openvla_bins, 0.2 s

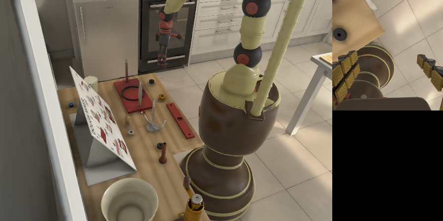R -19 -284 1587, -7 75 66, 11 -65 75, 113. Base. Camera 912, 7 -75 -66

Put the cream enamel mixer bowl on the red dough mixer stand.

136 147 97 126 130 130 141 128 128 128
